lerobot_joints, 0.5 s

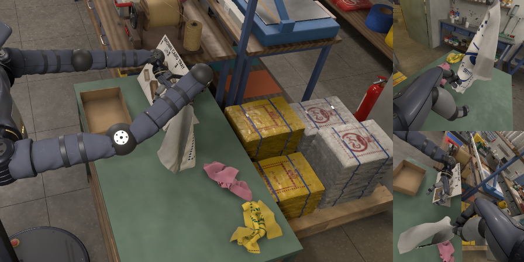R joints 93 8 -54 36 87 -86 -42, 696 -60 1314, 0 0 -100, 35 94 0, 0, tips 13 38 125, 18 49 125, 6 44 123, -10 43 56, -22 42 51. L joints 69 18 -51 32 109 -80 -26, 658 113 1122, -48 -53 -70, -74 67 0, 50, tips 15 -14 124, 24 -79 125, 6 -79 125, -10 -40 67, -21 -39 60. Torso joints 868. Base. Camera 224 -1038 2270, 33 62 -72, 93 -36 11
{"right_j1.pos": 93.0, "right_j2.pos": 8.3, "right_j3.pos": -54.3, "right_j4.pos": 35.7, "right_j5.pos": 87.0, "right_j6.pos": -85.9, "right_j7.pos": -42.5, "right_grip.pos": 0, "right_thumb_x.pos": 12.6, "right_thumb_y.pos": 37.7, "right_thumb_z.pos": 124.9, "right_index_x.pos": 17.6, "right_index_y.pos": 49.2, "right_index_z.pos": 125.0, "right_middle_x.pos": 5.8, "right_middle_y.pos": 44.0, "right_middle_z.pos": 122.7, "right_ring_x.pos": -10.0, "right_ring_y.pos": 43.1, "right_ring_z.pos": 55.8, "right_little_x.pos": -21.7, "right_little_y.pos": 41.6, "right_little_z.pos": 51.0, "left_j1.pos": 69.3, "left_j2.pos": 18.5, "left_j3.pos": -51.5, "left_j4.pos": 31.7, "left_j5.pos": 108.9, "left_j6.pos": -79.9, "left_j7.pos": -25.6, "left_grip.pos": 52, "left_thumb_x.pos": 15.0, "left_thumb_y.pos": -14.1, "left_thumb_z.pos": 124.0, "left_index_x.pos": 23.5, "left_index_y.pos": -79.5, "left_index_z.pos": 125.2, "left_middle_x.pos": 6.5, "left_middle_y.pos": -79.3, "left_middle_z.pos": 125.3, "left_ring_x.pos": -9.7, "left_ring_y.pos": -40.0, "left_ring_z.pos": 66.5, "left_little_x.pos": -21.3, "left_little_y.pos": -39.5, "left_little_z.pos": 59.8, "t1.pos": 868.4, "forward.pos": 0.0, "left.pos": 0.0, "turn_left.pos": 0.0}

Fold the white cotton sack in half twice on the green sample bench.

{"right_j1.pos": 93.1, "right_j2.pos": 8.3, "right_j3.pos": -54.3, "right_j4.pos": 35.7, "right_j5.pos": 87.0, "right_j6.pos": -85.9, "right_j7.pos": -42.5, "right_grip.pos": 0, "right_thumb_x.pos": 17.8, "right_thumb_y.pos": 63.1, "right_thumb_z.pos": 114.7, "right_index_x.pos": 19.7, "right_index_y.pos": 35.8, "right_index_z.pos": 119.7, "right_middle_x.pos": 5.1, "right_middle_y.pos": 39.2, "right_middle_z.pos": 119.5, "right_ring_x.pos": -10.2, "right_ring_y.pos": 43.4, "right_ring_z.pos": 55.6, "right_little_x.pos": -21.1, "right_little_y.pos": 40.9, "right_little_z.pos": 51.3, "left_j1.pos": 69.3, "left_j2.pos": 18.5, "left_j3.pos": -51.5, "left_j4.pos": 31.8, "left_j5.pos": 108.9, "left_j6.pos": -79.9, "left_j7.pos": -25.6, "left_grip.pos": 52, "left_thumb_x.pos": 15.2, "left_thumb_y.pos": -14.1, "left_thumb_z.pos": 124.0, "left_index_x.pos": 23.3, "left_index_y.pos": -79.0, "left_index_z.pos": 125.9, "left_middle_x.pos": 6.4, "left_middle_y.pos": -79.1, "left_middle_z.pos": 125.5, "left_ring_x.pos": -9.8, "left_ring_y.pos": -40.0, "left_ring_z.pos": 66.6, "left_little_x.pos": -21.1, "left_little_y.pos": -39.5, "left_little_z.pos": 59.8, "t1.pos": 868.5, "forward.pos": 0.0, "left.pos": 0.0, "turn_left.pos": 0.0}
